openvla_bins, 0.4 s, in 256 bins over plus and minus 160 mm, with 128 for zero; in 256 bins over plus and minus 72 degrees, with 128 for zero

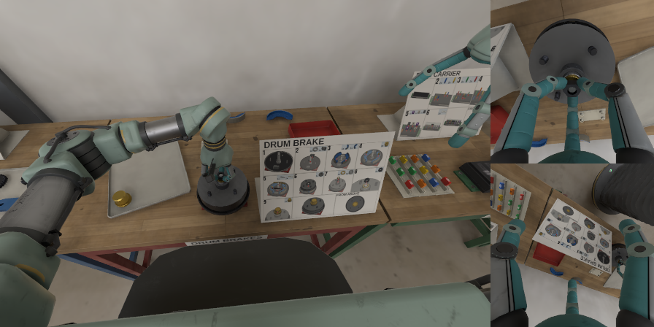R 373 -96 357, 0 61 79, -100 7 -5, 142, tips 0 -82 147, 71 41 147, -71 41 147. L -80 38 645, 0 61 79, -91 33 -25, 18, tips 0 17 146, 15 -9 146, -16 -8 147. Base. Head -5 52. Camera 681, 0 -61 -79

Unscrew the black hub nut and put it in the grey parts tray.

128 128 128 128 128 128 255 128 128 128 128 128 128 128 128 128 128 128 128 128 128 128 47 128 144 134 147 119 137 108 116 138 128 128 128 128 128
